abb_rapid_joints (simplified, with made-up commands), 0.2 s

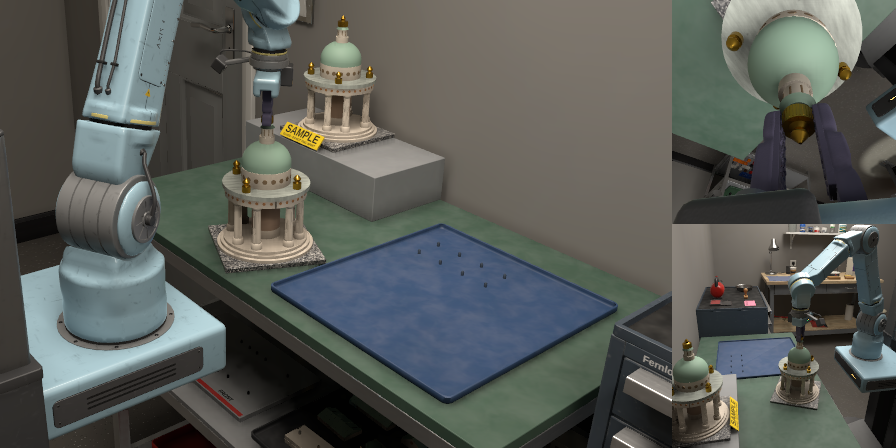R joints -28 18 -5 107 -15 64 45, 470 181 263, -1 1 -100, -65 -76 0, 19. Torso joints 529. Camera -429 -1001 729, 61 67 -42, 75 -66 5
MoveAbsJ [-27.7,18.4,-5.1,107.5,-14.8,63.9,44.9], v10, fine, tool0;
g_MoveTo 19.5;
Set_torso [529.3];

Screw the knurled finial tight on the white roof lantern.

MoveAbsJ [-31.4,18.7,-10.7,107.3,-12.4,63.8,69.0], v150, fine, tool0;
g_MoveTo 13.6;
